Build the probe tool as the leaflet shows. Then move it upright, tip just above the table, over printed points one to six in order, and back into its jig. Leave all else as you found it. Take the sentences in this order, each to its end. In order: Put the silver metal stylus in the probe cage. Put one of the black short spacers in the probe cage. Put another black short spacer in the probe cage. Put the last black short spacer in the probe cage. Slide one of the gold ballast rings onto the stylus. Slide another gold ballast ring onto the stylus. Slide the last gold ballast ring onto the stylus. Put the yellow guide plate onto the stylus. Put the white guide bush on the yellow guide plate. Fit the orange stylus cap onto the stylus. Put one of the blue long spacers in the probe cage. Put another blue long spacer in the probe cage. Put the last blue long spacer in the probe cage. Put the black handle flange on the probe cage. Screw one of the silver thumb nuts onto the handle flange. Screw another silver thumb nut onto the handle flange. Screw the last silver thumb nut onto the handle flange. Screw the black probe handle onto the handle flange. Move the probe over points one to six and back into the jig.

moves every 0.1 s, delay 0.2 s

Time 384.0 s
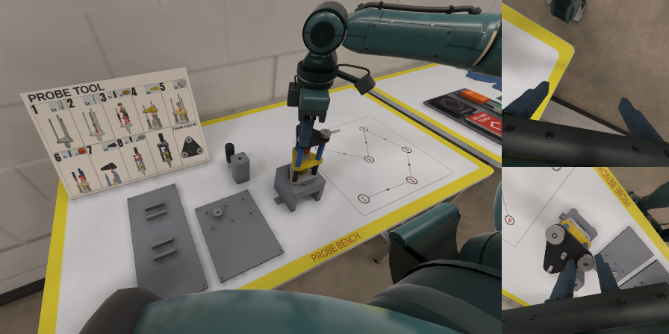C546 R528578351500600500497500400030e597523320 L392596244501600500428500431110e379536171 E474546

R500499500500448500500
R500500500500448500500
R500500500500449501500e501500499
R500500500500449501500
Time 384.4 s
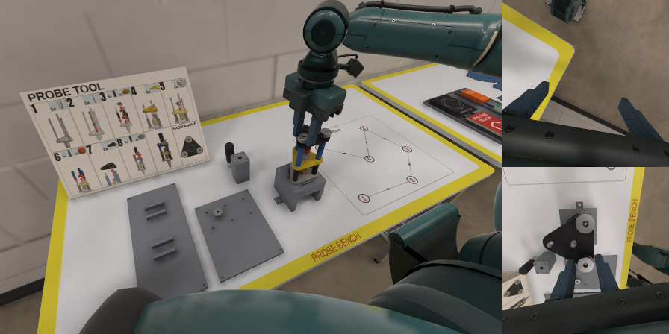C546 R529578351500600500568500426030e597523320 L392596244501600500428500431110e379536171 E474546

R499500500501448500500
R500500500501448500500
R500499500500449500500e500499500
R500500500500453500500
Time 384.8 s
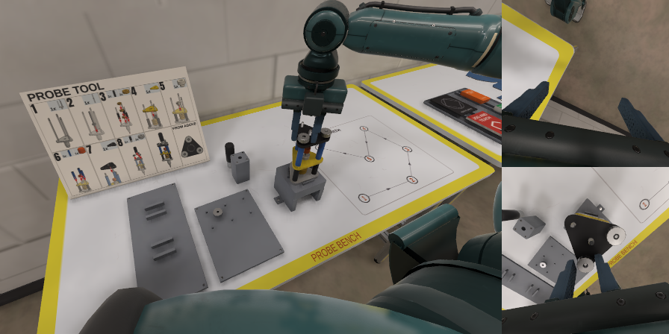C546 R528578351499600500600501494030e597524320 L392596244501600500428500431110e379536171 E474546

R500500500500458500500
R500501499500469500500
R500500500500480500500
R500500500500490500500
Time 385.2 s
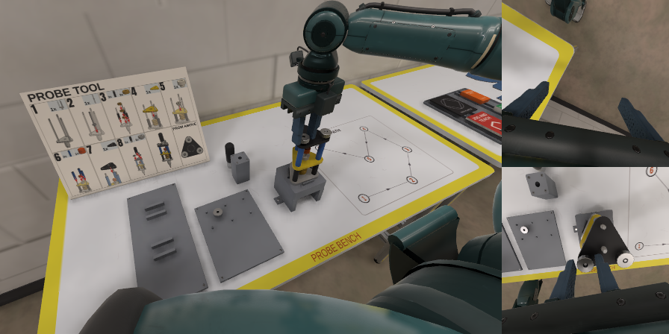C546 R528578351500600499582501557030e597524320 L392596244501600500428500431110e379536171 E474546

hold
R500500500
R500500500500501500469
hold
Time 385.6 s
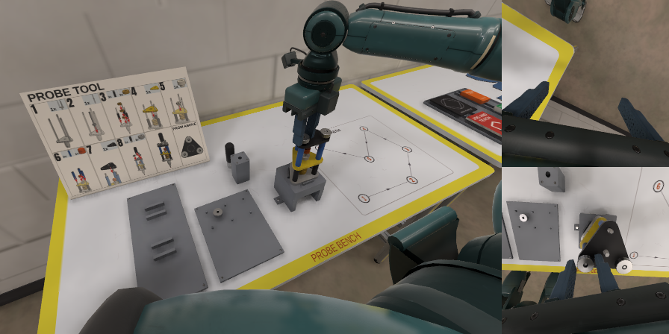C546 R528578351500600499574501567030e597525320 L392596244501600500428500431110e379536171 E474546

hold
hold
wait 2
R500500500500506500500
R500500500500514500500
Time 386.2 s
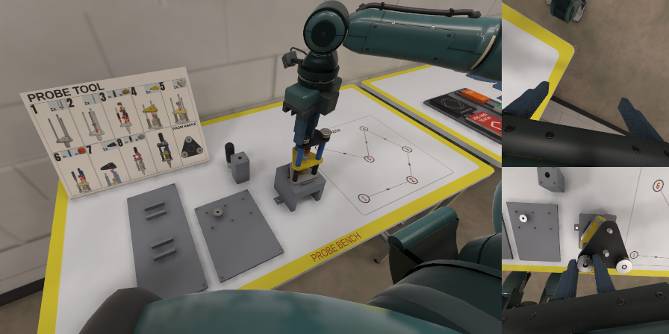C546 R528578351500600499575501566024e597525320 L392596244501600500428500431110e379536171 E474546

R500500500500526500500e500496499
R500500500500537500500
R500500500500545500500
R500500500500549500500
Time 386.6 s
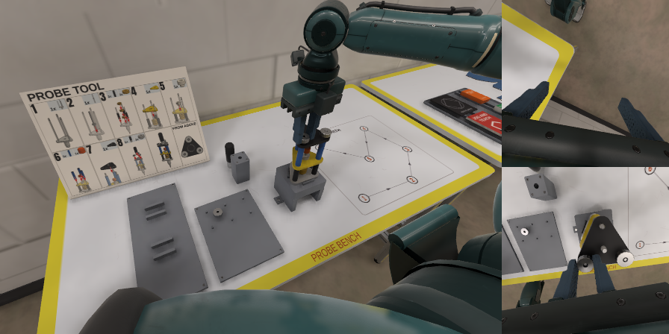C546 R528578351500600499590501543024e597524320 L392596244501600500428500431110e379535171 E474546

R500500500500551500500
R500500500500551500500e500496500
R500500500500551500500
R500500500500552500500
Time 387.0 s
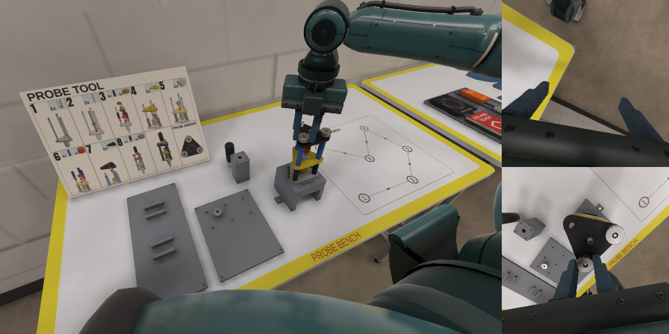C546 R528578351499600500598501481024e597524320 L392595244501600500428500431110e379536171 E474546

R500500500500552500500
R500500501500552500500e500497499
R500499501500552500500
R500499501500552500500
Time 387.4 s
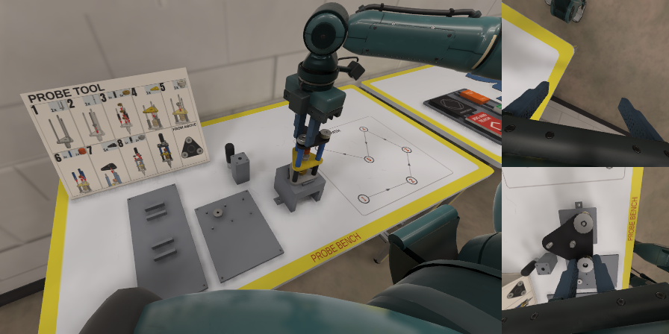C546 R529579351499600500549501413024e597524320 L392596244501600500428500431110e379536171 E474546

R500499501500551500500
R500500500500551500500e500497500
R500500500500552500500
R500499500500552500500
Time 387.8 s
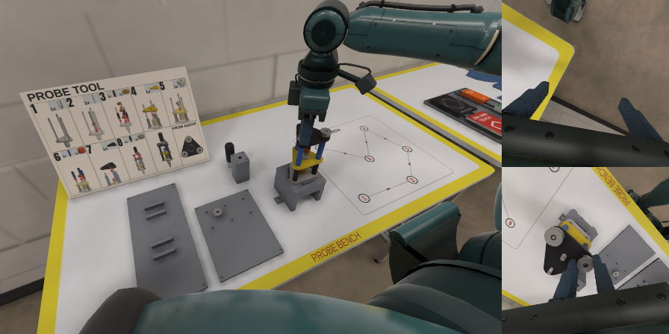C546 R529578351500600500475500403024e597523320 L392596244501600500428500431110e379536171 E474546

R499499500500552500500
R499500500500552500500e500497499
R500500500500551500500
R500500500500551500500
